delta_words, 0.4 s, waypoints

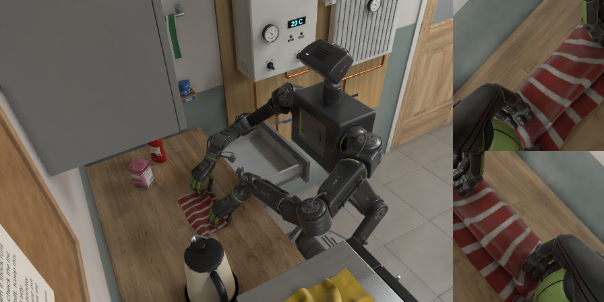R -194 1072 1080, -7 100 -7, -74 -9 -66, 33, tips 15 22 125, 21 71 125, 4 71 126, -13 71 122, -28 73 110. L -118 1072 907, -9 100 -2, 98 10 19, 34, tips 15 -22 125, 21 -71 125, 4 -71 126, -12 -71 122, -27 -73 109. Base. Camera 2002, -6 62 78, 100 9 0

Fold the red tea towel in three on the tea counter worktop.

R down 2 ccw 1 close 33t503528492i499485497m500492498r500493500l500494500 L right 1 down 2 cw 1 tipleft 1 close 13t501488498i500505499m500504499r500506500l500507500 B500500500
